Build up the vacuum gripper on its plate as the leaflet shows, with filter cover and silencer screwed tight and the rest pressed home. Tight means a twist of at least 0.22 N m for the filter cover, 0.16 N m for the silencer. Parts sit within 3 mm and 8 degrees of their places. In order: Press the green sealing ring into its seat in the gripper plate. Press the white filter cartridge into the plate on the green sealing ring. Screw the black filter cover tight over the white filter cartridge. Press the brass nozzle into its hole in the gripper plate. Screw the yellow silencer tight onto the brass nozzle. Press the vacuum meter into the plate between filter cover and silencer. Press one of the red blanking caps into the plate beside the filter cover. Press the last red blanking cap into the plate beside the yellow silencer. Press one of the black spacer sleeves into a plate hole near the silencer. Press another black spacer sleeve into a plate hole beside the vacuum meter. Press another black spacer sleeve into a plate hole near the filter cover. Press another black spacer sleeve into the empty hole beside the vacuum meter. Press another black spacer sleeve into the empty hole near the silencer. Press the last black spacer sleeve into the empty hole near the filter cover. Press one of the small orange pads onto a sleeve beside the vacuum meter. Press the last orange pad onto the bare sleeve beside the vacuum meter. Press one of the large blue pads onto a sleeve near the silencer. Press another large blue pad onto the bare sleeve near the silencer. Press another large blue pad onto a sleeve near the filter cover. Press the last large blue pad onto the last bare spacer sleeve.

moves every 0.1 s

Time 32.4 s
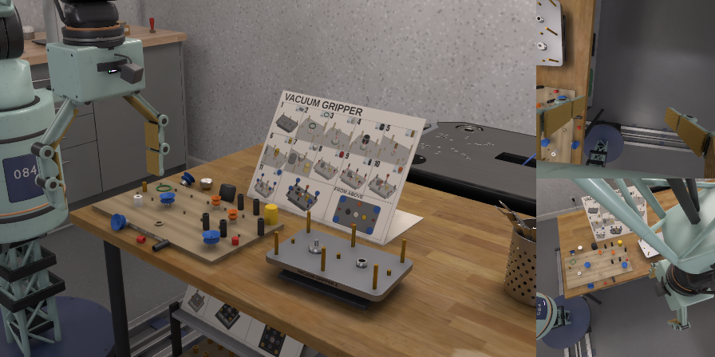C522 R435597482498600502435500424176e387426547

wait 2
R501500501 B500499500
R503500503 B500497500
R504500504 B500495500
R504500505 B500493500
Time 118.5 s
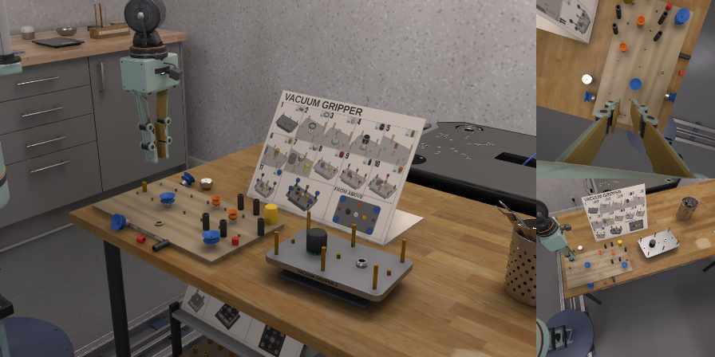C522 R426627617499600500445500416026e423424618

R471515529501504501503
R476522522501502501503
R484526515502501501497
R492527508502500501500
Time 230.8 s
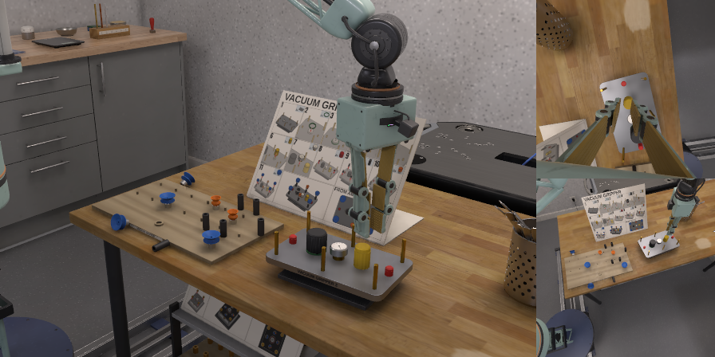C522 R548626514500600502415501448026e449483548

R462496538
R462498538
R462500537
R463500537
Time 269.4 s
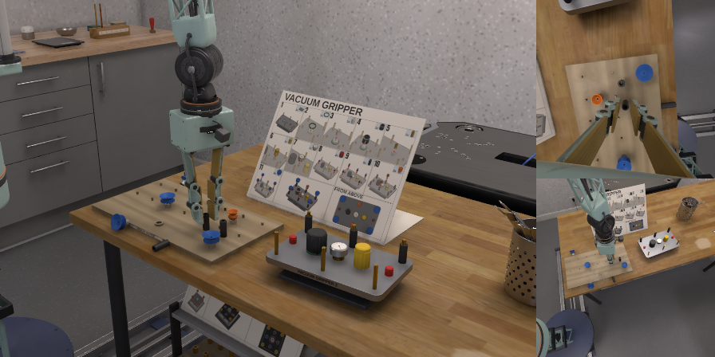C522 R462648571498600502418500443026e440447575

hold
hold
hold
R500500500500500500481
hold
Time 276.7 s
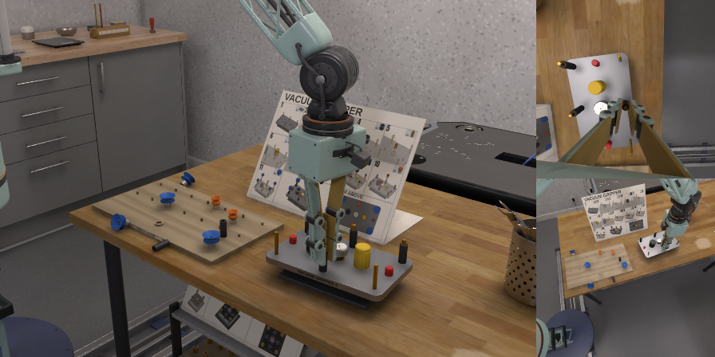C522 R526639510499600502423500436015e444475542

R500500500501500500511
R500500499500500500500
hold
hold
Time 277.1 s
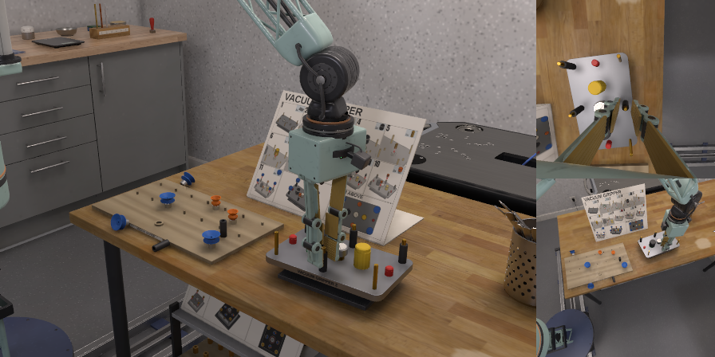C522 R526639510499600502423500436029e444475542

R500499500
R500497501
R500493501
R500489500
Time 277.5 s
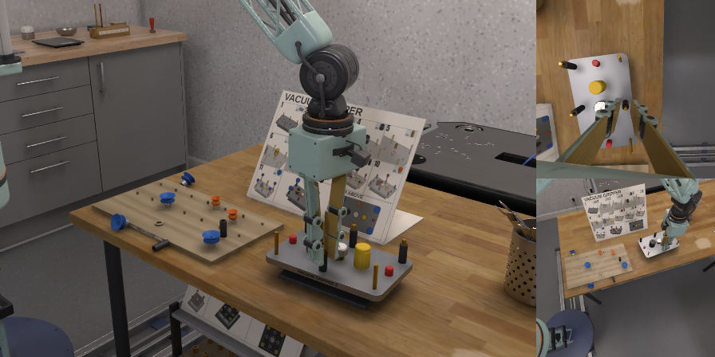C522 R526639510499600502423500436026e443474542

R500485500
R500483500
R500484500
R500487500
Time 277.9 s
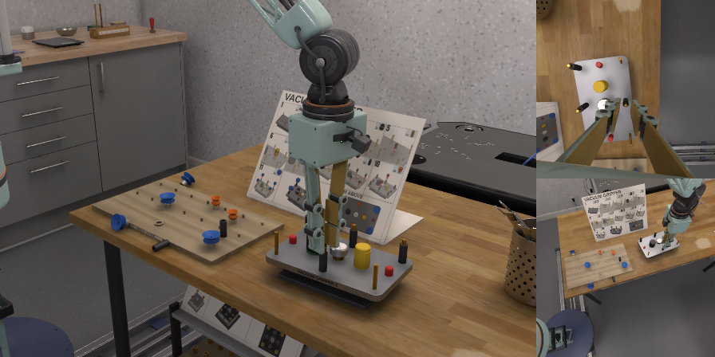C522 R526631510499600502423501436026e442469542

R500494500
hold
hold
hold
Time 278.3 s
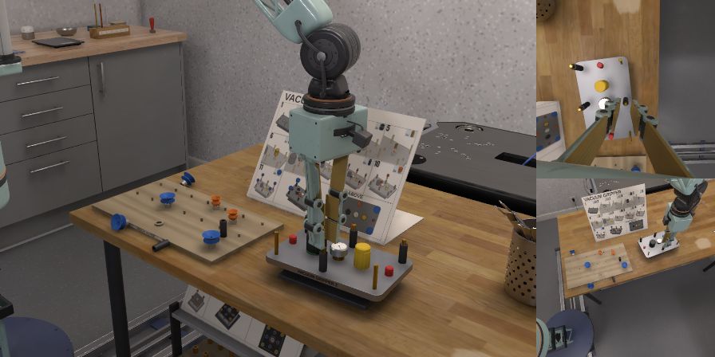C522 R526630510499600502423500436026e442468543

hold
R498496502
R495491505500502500500
R488485512500504500500
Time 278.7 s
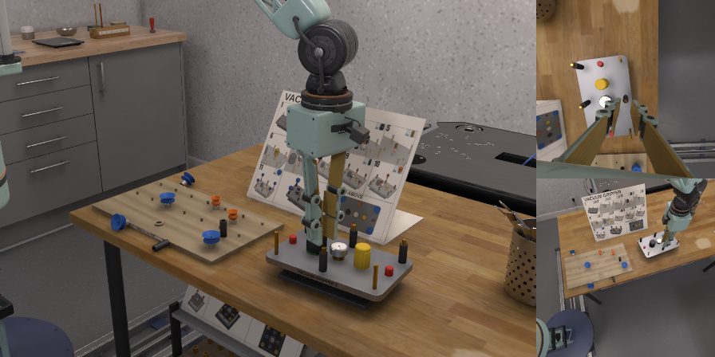C522 R525628510499600502422500437026e441466543

R481484519500507500500
R472486529500510501500
R467491535500512501500
R464497539501514501500
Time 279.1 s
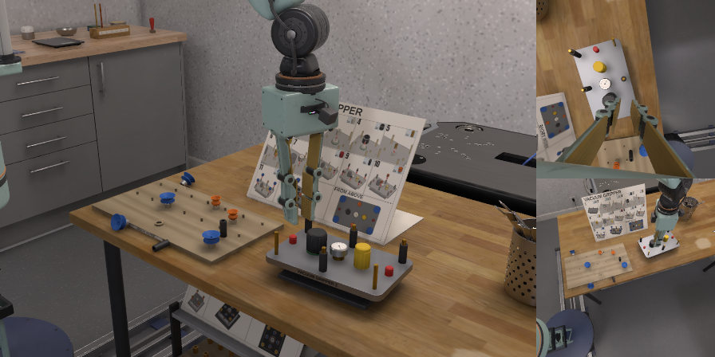C522 R514623521500600501415501448026e436453549

R463500539501515501500
R463502540501515502500
R462502540501515502500
R462503539501516502500
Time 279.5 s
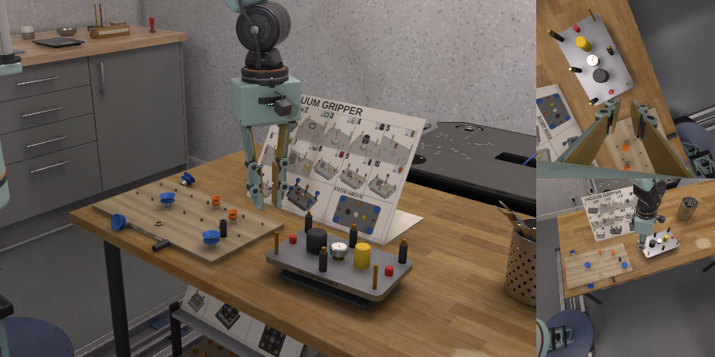C522 R497624539501600501404502470026e432442558

R463503539502515502500
R464505539502514502500
R465507538501512502500
R467513535501509502500
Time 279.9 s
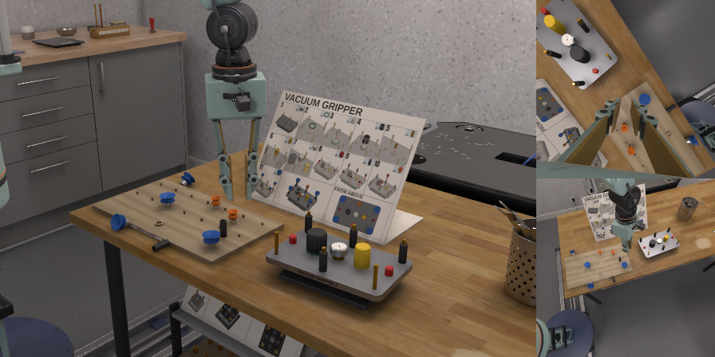C522 R483625553502600501401502488026e430435566

R472518530501505502500
R479524521
R487526514
R494528507
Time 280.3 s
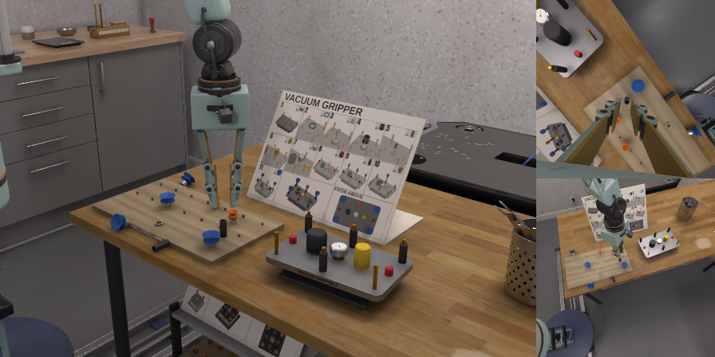C522 R474634563501600501400501492026e433438571

R497528503
R500524500
R500520499
R500515499
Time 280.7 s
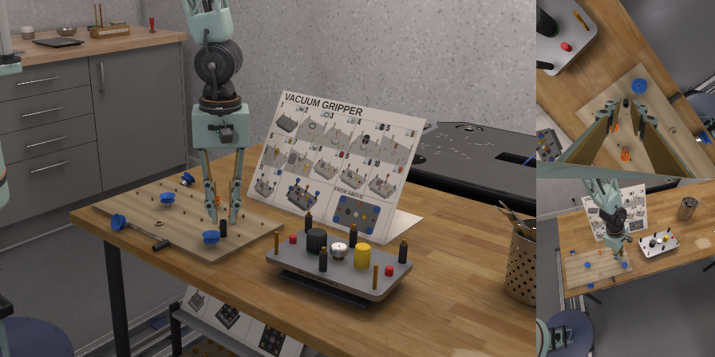C522 R473645563500600502400500492026e439447570

R499512499
R500508499
R500505500
R500503500
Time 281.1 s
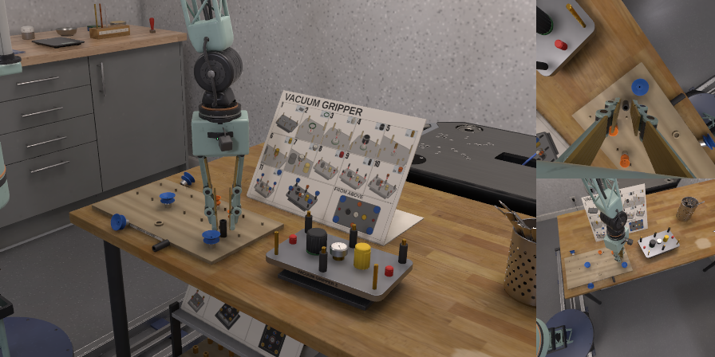C522 R473649563500600502400500492026e440450570

hold
hold
hold
R500500500500500500481
hold
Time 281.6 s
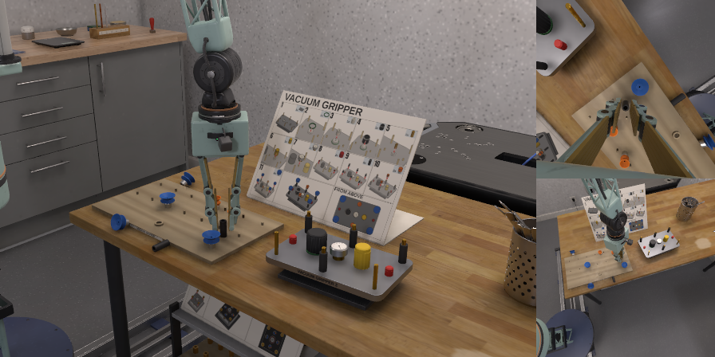C522 R473649563500600502400500492016e440450570

hold
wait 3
R500499500
R500496500
R500491500
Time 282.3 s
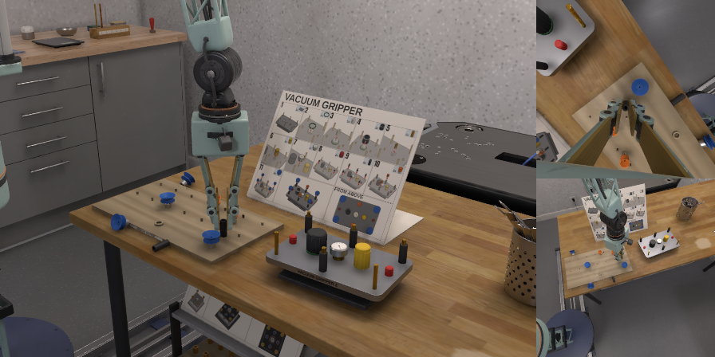C522 R473648563500600502400500492015e440450570

R500486500
R500480500
R501475500
R503470498
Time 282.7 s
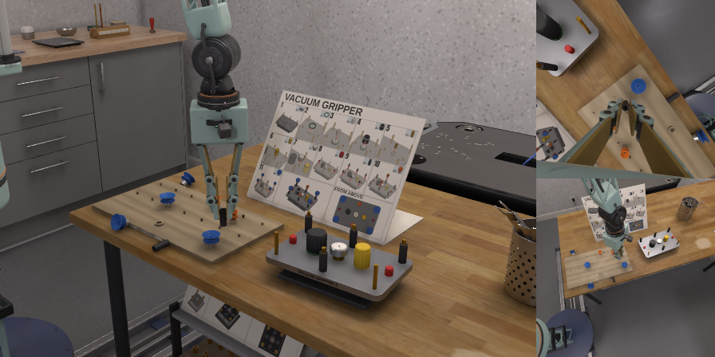C522 R473640563501600502400501492015e436443570

R507467494501499501500
R513464488501498501500
R519463482500497501500
R524466477500497501500
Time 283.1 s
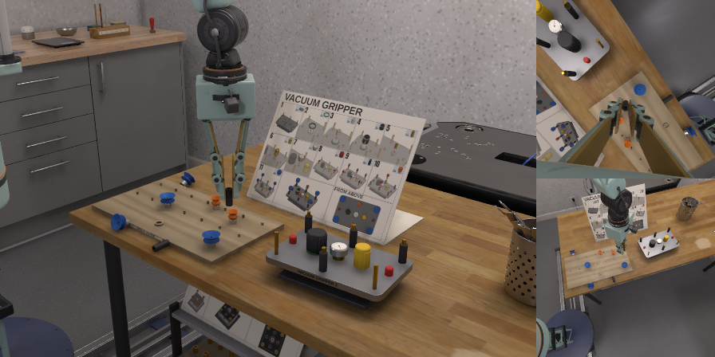C522 R478626558500600503401500490015e429434569

R527470473500497500500
R531480469500496500500
R534488466500495500500
R537496464499494500500
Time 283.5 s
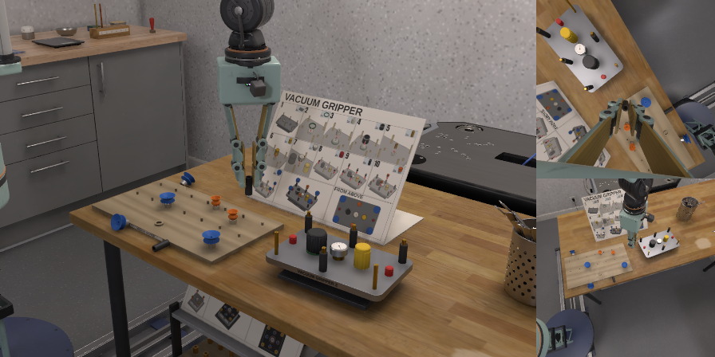C522 R491616547499600503401499484015e427433563

R538500463499494499500
R540500463499494498500
R539501462499494498500
R539501463499494498500
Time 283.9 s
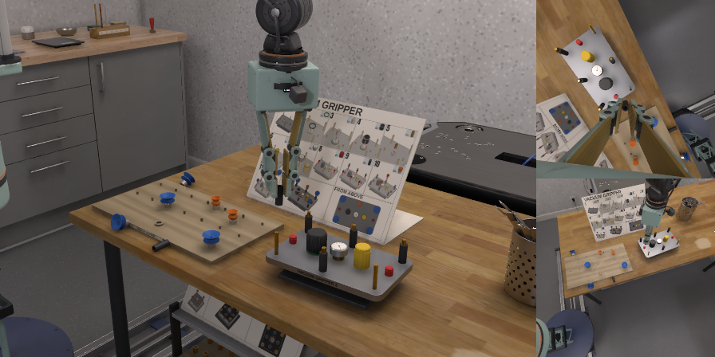C522 R507615532497600504403498475015e432443555

R539501463498495498500
R539501462498495498500
R539501463499494498500
R539501463499494497500
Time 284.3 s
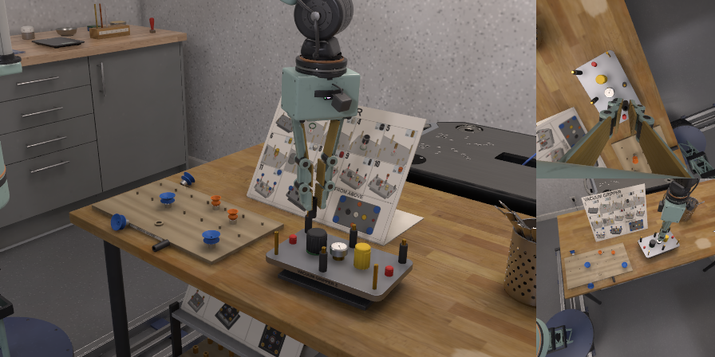C522 R523615517497600504406498467015e438457548

R539501463499494497500
R538501465498495498500
R537504467498496498500
R533508469498497498500
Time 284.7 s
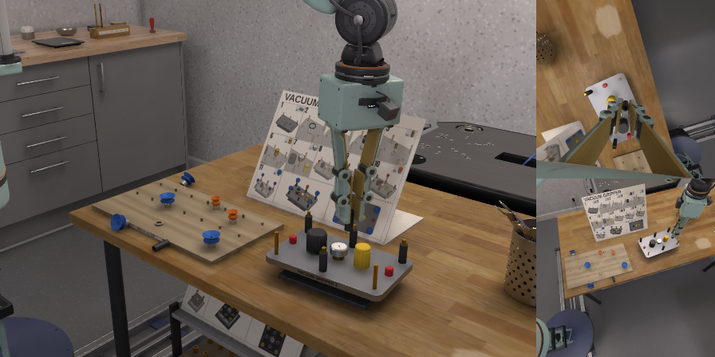C522 R539615503497600503408498460015e443475541

R528513473499498497500
R521517480
R514517487
R508516494
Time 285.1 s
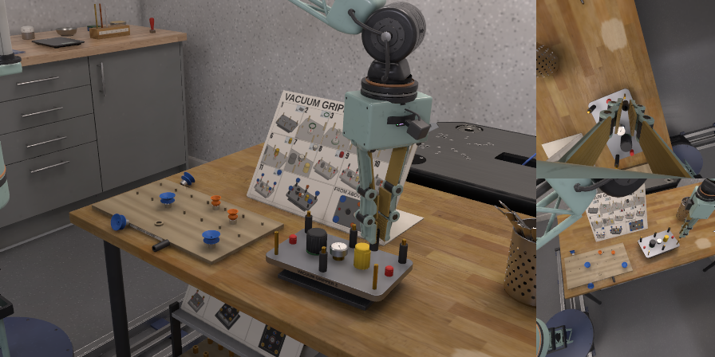C522 R547619494498600504409499459015e447492536

R503515498
R500513500
R500508500
hold
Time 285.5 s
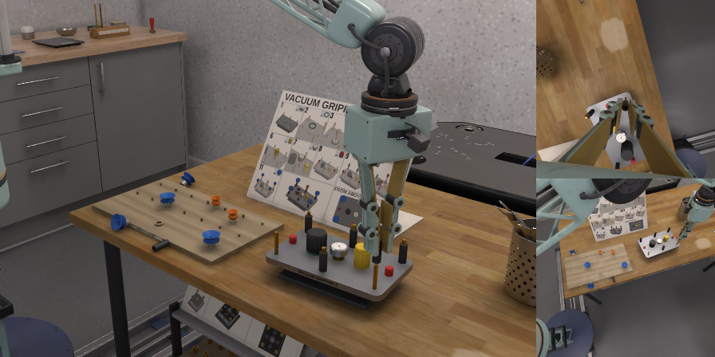C522 R548625493499600503409500459015e448495536

hold
R500500500
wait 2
R500501500
hold
R500502501
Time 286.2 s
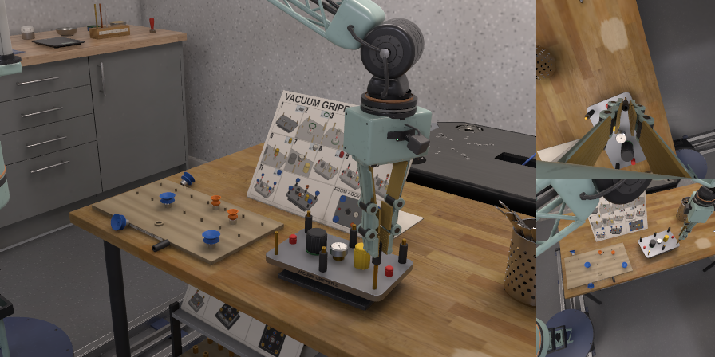C522 R548626493499600503409500459015e448495536

R500503501
R500504501
R500505500
R500504500
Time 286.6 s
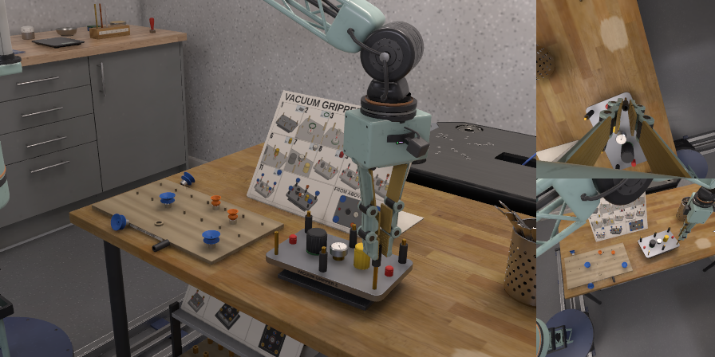C522 R548627493499600503409500459015e448496536

R500505501
R500507501
R500509500
R500511500
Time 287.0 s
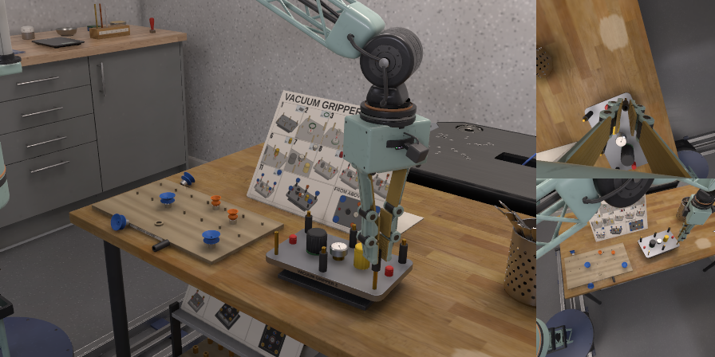C522 R548630494499600502409500459015e448498536

R500511500
R500511500
R500510500
R500510500
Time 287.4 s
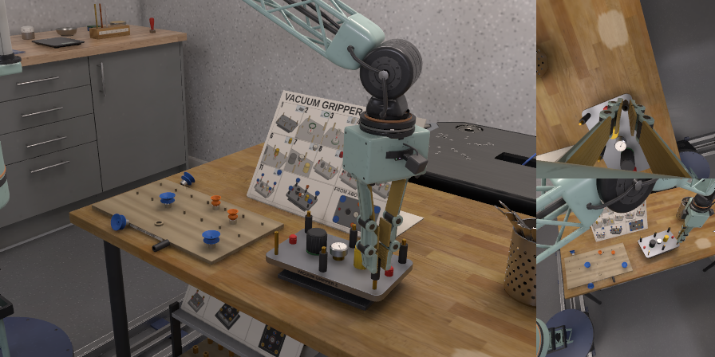C522 R548634493499600503409500459015e449501535

R500510501
R500510500
R500509500
R500507500
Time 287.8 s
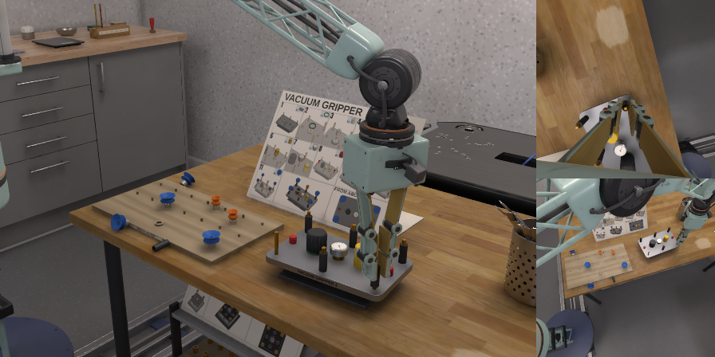C522 R548638493499600503409500459015e449504535

R500505500
R500504501
R500504500
R500505500
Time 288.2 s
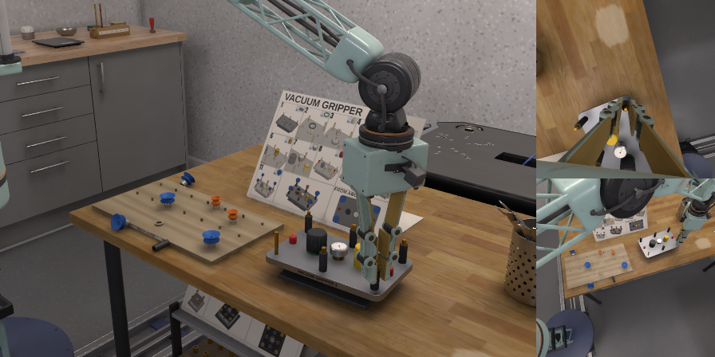C522 R548639494499600503409500459015e449505535

R500506500
hold
hold
R500503501
R500501500500500500515
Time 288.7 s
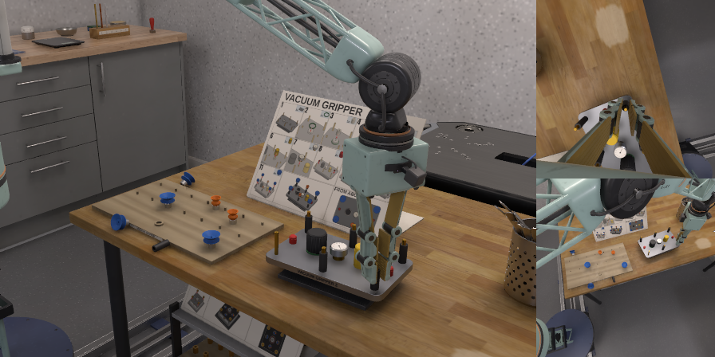C522 R548639493499600503409500459015e449505535

R500501500500500500511
hold
R500500500
hold
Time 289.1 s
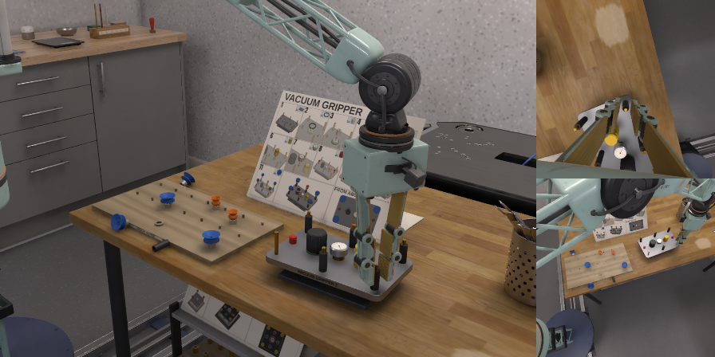C522 R548639494499600503409500459026e449505535

R499497500
R499496500
R500492500
R500490500
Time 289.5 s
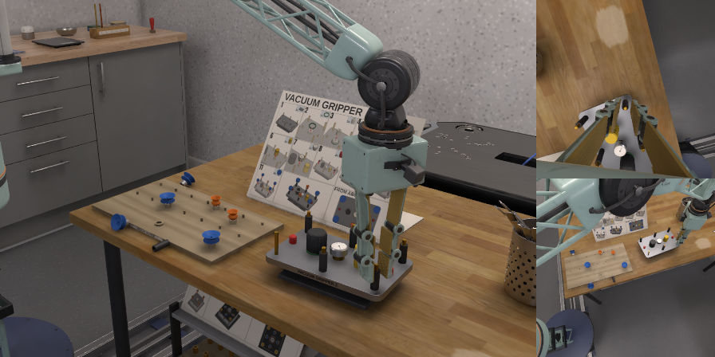C522 R548638493499600502409501459026e449503535

R500485500
R500482500
R500483500
R500488500
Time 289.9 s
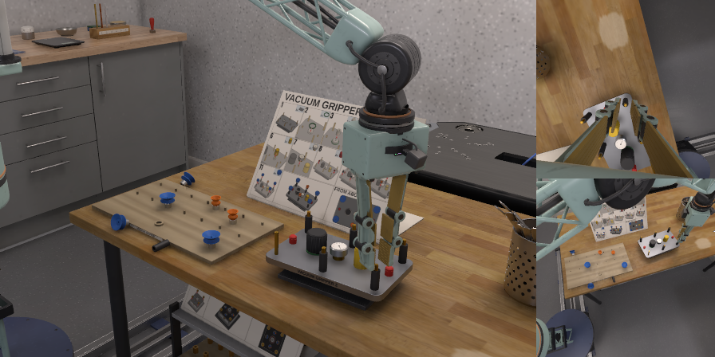C522 R548631494500600502409501459026e448498535

R500495500
hold
hold
R498496501
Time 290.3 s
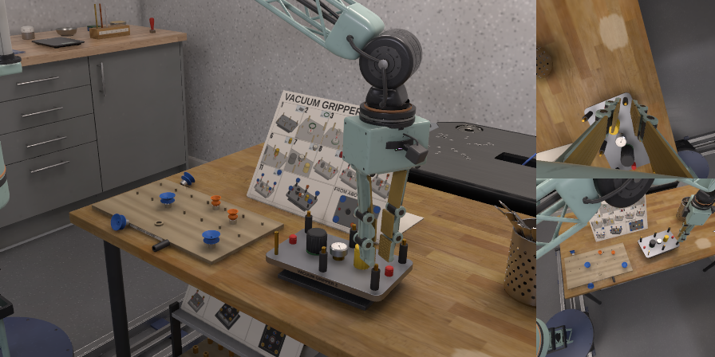C522 R548630494499600503409500459026e448497536

R495491501
R486485502501500501500
R476483502503501502500
R462487505507501504500
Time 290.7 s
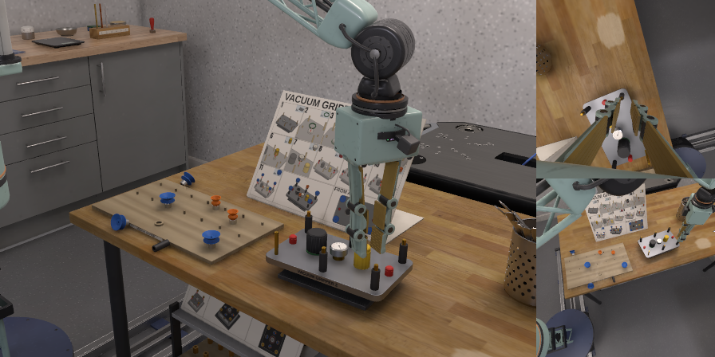C522 R543625494499600504409500459026e446488535

R453492507511502506500
R448498510514503507500
R448499512515503507500
R447499514516503507500
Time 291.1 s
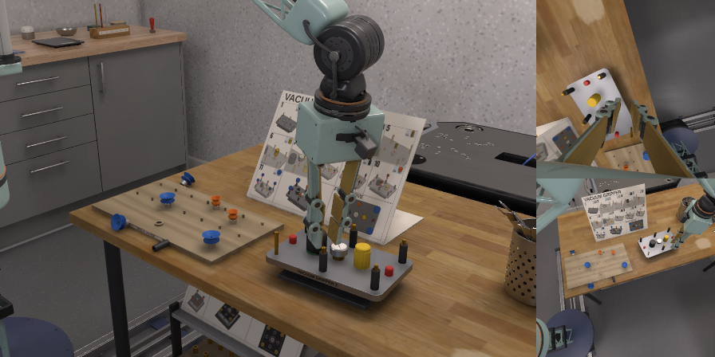C522 R522623498493598519407500462026e439476529

R448500516516503507500
R449500517517504507500
R450500518517504507500
R450501519517505506500
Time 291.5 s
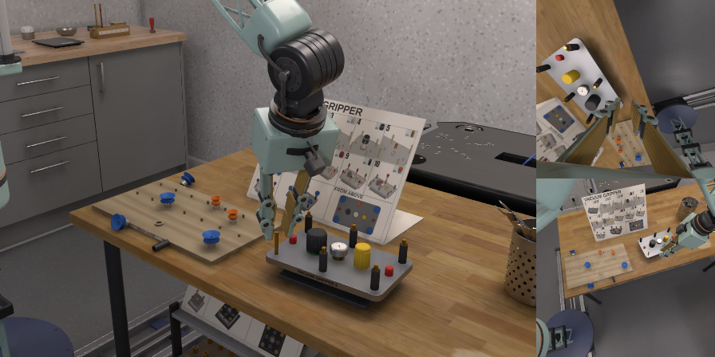C522 R501623505487591539405501468026e432471521

R451502522518505505500
R452502523518506504500
R453503523519507504500
R453502526519508503500
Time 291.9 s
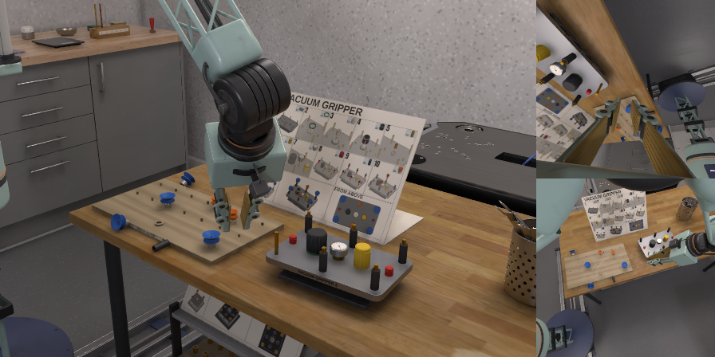C522 R481624514488580559403503477026e425468512

R455503527519509502500
R458504527519509502500
R460505526518510501505
R464507524518511500500
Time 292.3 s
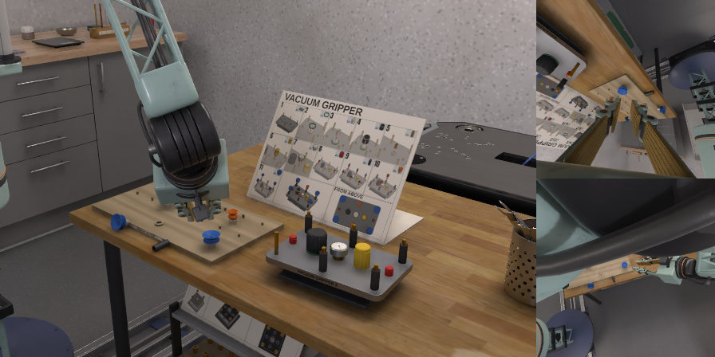C522 R464625525496564577401505491026e418469501

R466507523517511500500
R470508521516512499496
R472508520516513499500
R474509519515514498500
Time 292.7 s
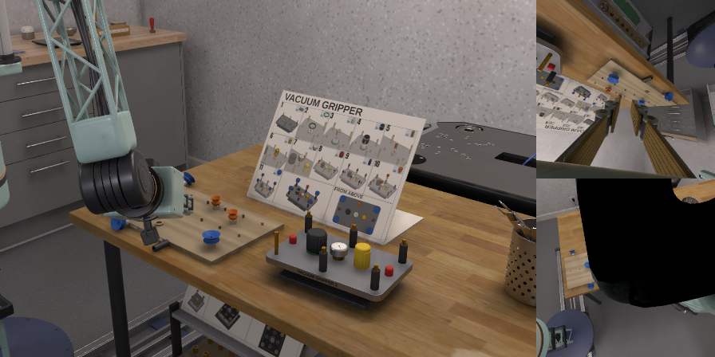C522 R452628533510548587401507507027e411476490

R478511516514514498500
R480511514513515498500
R482512511512515498500
R483512508510516498500
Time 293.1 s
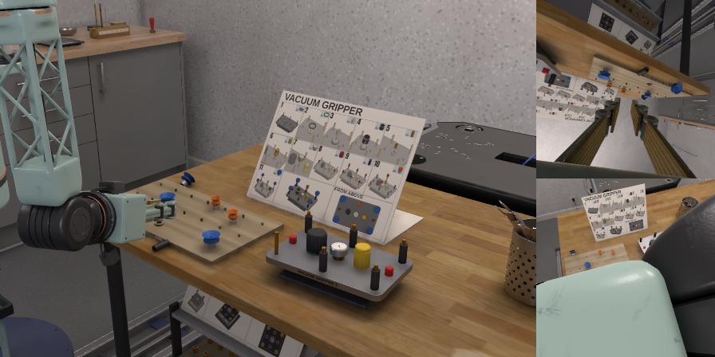C522 R443632540530532590405506529028e404488478

R484512506509517498500
R485512504508517499500
R487514502508517499500
R489515502506515499500
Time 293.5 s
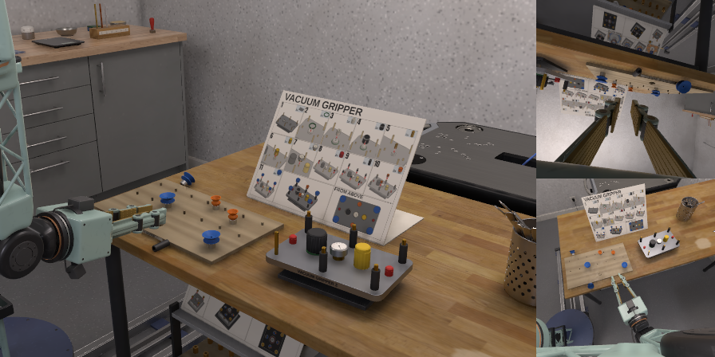C522 R436637542554519582416502554028e395501467

R491518504505512500500
R495521508503507500500
R499524511501503500500
R501524512500501500500
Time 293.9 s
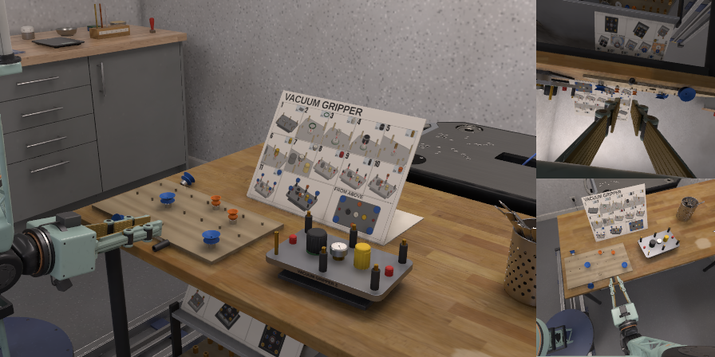C522 R434646545564514576423500564028e392515463

R502522511
R503519508
R503516506
R502513504
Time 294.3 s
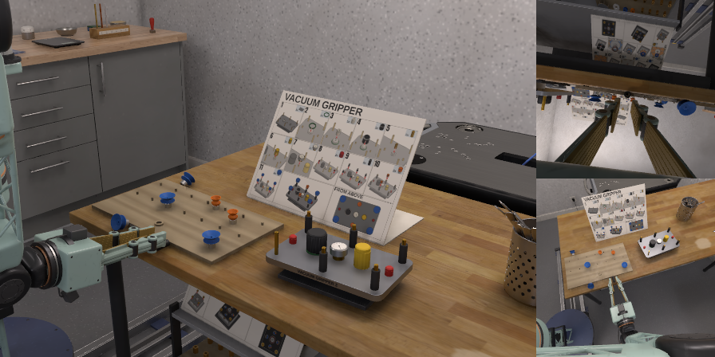C522 R435654549564514576423500564028e395524465

R501510502
R501507501
R501505500
hold
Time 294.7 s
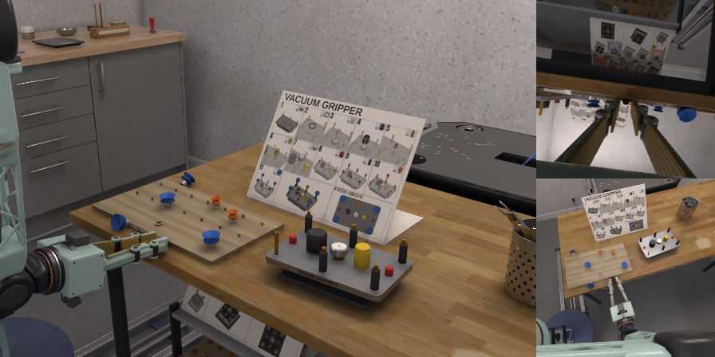C522 R436657549564514576424500564028e396528465

hold
hold
R500500500500500501480
hold
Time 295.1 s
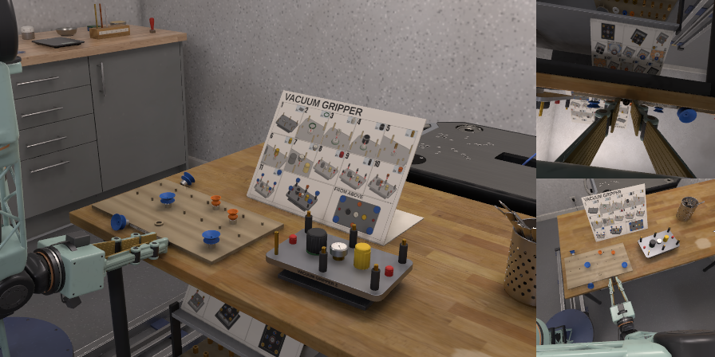C522 R436657549564515576424500565026e396527465

R500500500500500500500
hold
hold
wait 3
R500498500
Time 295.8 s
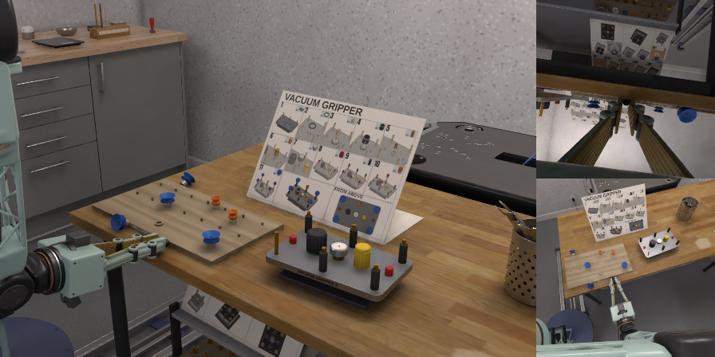C522 R436657549564515576424500565015e396527465

R500496500
R500492499
R500488498
R500481496
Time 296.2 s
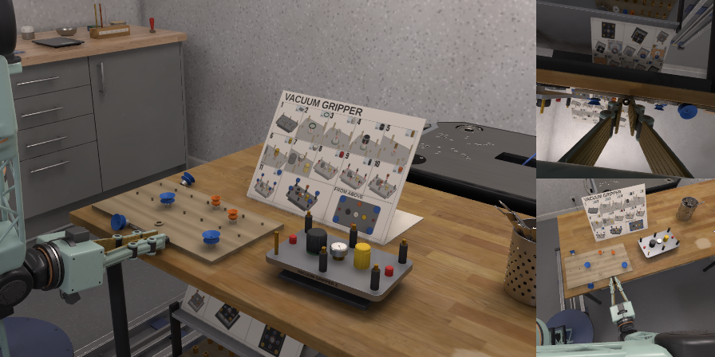C522 R436654549564515575424500565015e396524465

R500475496
R500471497500498500500
R499470500501497501500
R497474506501493503500
